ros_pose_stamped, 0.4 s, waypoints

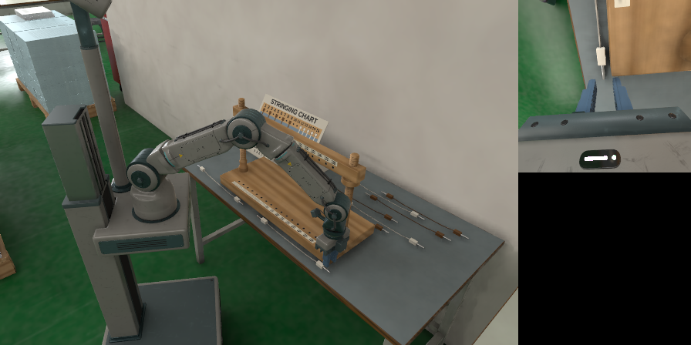R 627 -238 55, 0 0 -100, 85 53 0, 24. Base. Camera 285 -1073 977, 11 83 -55, 99 -13 0
pose: {position: {x: 0.6271, y: -0.2384, z: 0.0545}, orientation: {x: 0.483, y: 0.875, z: 0.000, w: 0.002}}
gripper: {position: 0.0244}
base: {forward: 0.0000, left: 0.0000, turn_left: 0.000}

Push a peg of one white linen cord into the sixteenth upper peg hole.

pose: {position: {x: 0.6263, y: -0.2404, z: 0.0149}, orientation: {x: 0.483, y: 0.875, z: 0.000, w: 0.002}}
